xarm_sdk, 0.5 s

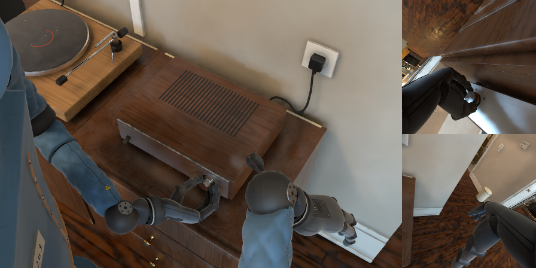R 605 -19 219, 0 0 -100, 100 0 0, 96, tips 17 -13 122, 29 106 124, 6 107 125, -18 107 121. L 451 203 59, 71 70 0, -58 59 57, 22, tips 17 -28 123, 25 -68 125, 6 -65 123, -14 -63 121. Camera 343 -323 965, 12 60 -79, 98 -19 0
right.set_servo_cartesian([604.6, -19.1, 218.8, -179.9, 0.1, 90.0])
right.set_gripper_position(850)
right.move_thumb(16.8, -12.6, 122.0)
right.move_index(29.1, 105.9, 123.5)
right.move_middle(5.6, 106.9, 124.6)
right.move_ring(-18.0, 106.8, 121.1)
left.set_servo_cartesian([451.0, 203.0, 59.0, 90.1, 55.3, 134.7])
left.set_gripper_position(194)
left.move_thumb(16.6, -27.9, 122.9)
left.move_index(25.4, -67.9, 124.6)
left.move_middle(5.6, -64.9, 123.3)
left.move_ring(-14.0, -63.0, 121.0)

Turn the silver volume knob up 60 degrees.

right.set_servo_cartesian([604.7, -19.2, 218.9, -179.9, 0.1, 90.0])
left.set_servo_cartesian([451.1, 202.9, 58.9, 90.5, 50.3, 135.0])
left.set_gripper_position(63)
left.move_thumb(20.6, -51.8, 115.0)
left.move_index(24.4, -51.5, 119.4)
left.move_middle(5.6, -60.0, 121.3)
left.move_ring(-14.4, -62.9, 121.1)
